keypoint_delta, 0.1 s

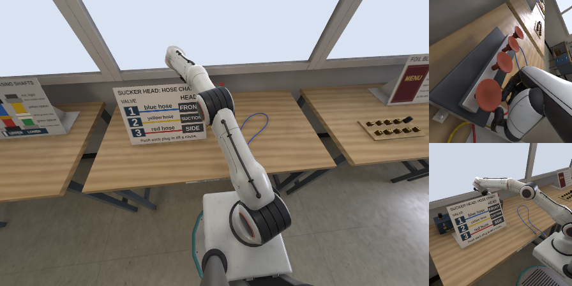R -95 609 663, -16 95 -27, 99 17 1, 6, tips 25 47 155, 25 87 157, 9 61 106, -14 57 94, -30 56 85. Base. Camera 1518, 0 83 56, 100 0 0

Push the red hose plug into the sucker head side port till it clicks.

R485506497498500500507501500t500500500i500500501m500500500r500501500l500500500 B500500500
